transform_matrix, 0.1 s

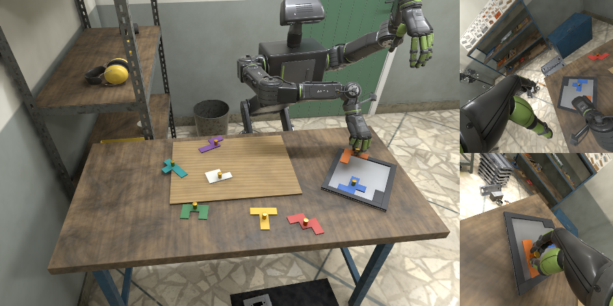R 549 77 904, 5 -6 -100, 99 11 5, 5, tips 16 39 123, 24 60 125, 6 57 124, -10 43 56, -22 42 51. L 532 151 1264, 0 -1 -100, -100 0 0, 96, tips 15 12 123, 21 -106 124, 4 -106 125, -13 -107 122, -28 -104 102. Base. Camera 1363 -599 1687, -75 17 -64, 22 98 -1
right matrix: -0.109 0.993 0.055 0.549 0.992 0.112 -0.064 0.077 -0.069 0.048 -0.996 0.904; gripper: 0.005; thumb: 0.016 0.039 0.123; index: 0.024 0.060 0.125; middle: 0.006 0.057 0.124; ring: -0.010 0.043 0.056; little: -0.022 0.042 0.051
left matrix: 0.000 -1.000 -0.004 0.532 -1.000 0.000 -0.009 0.151 0.009 0.004 -1.000 1.264; gripper: 0.096; thumb: 0.015 0.012 0.123; index: 0.021 -0.106 0.124; middle: 0.004 -0.106 0.125; ring: -0.013 -0.107 0.122; little: -0.028 -0.104 0.102
base: 0.000 0.000 0.000

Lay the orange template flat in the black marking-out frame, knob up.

right matrix: -0.102 0.993 0.056 0.548 0.993 0.105 -0.060 0.075 -0.066 0.050 -0.997 0.891; gripper: 0.000; thumb: 0.017 0.051 0.118; index: 0.022 0.053 0.123; middle: 0.006 0.052 0.122; little: -0.021 0.041 0.051
left matrix: 0.000 -1.000 -0.003 0.532 -1.000 0.000 -0.008 0.151 0.008 0.003 -1.000 1.264
